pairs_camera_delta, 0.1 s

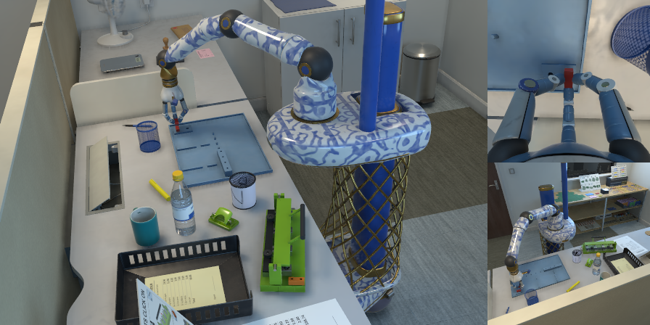R -270 -173 2220, 7 84 54, -96 -8 26, 13, tips 0 -15 146, 13 7 146, -13 7 146. Base. Camera 1106, -6 -84 -54

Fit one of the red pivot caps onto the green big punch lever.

position x=+2 y=+1 z=-3 rotation rx=+0.0 ry=-0.2 rz=-0.1 grip=-13 thumb thumb_x=+0 thumb_y=+7 thumb_z=-3 index index_x=-8 index_y=-7 index_z=-5 middle middle_x=+6 middle_y=-4 middle_z=-3 | base forward=+0 left=+0 turn_left=+0.0
